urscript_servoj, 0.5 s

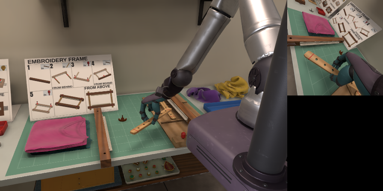R joints 21 51 30 121 -4 -16 -34, 470 119 83, -4 4 -100, 84 54 -1, 19, tips 15 29 124, 23 63 125, 6 63 125, -10 43 56, -22 42 51. Torso joints 771. Base. Camera -244 441 538, 85 -35 -40, -37 -93 2
servoj([0.3634, 0.8928, 0.5278, 2.1128, -0.0625, -0.2862, -0.5980])
rq_move(206)
set_thumb([0.015, 0.029, 0.124])
set_index([0.023, 0.063, 0.125])
set_middle([0.006, 0.063, 0.125])
set_ring([-0.010, 0.043, 0.056])
set_little([-0.022, 0.042, 0.051])
set_torso([0.771])
set_base([0.000, 0.000, 0.0000])

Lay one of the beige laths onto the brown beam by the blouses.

servoj([0.0047, 0.8335, 0.4277, 2.2705, 0.4492, -0.6041, -0.4407])
rq_move(244)
set_thumb([0.017, 0.051, 0.116])
set_index([0.022, 0.051, 0.121])
set_middle([0.005, 0.052, 0.120])
set_ring([-0.010, 0.044, 0.055])
set_little([-0.021, 0.042, 0.051])
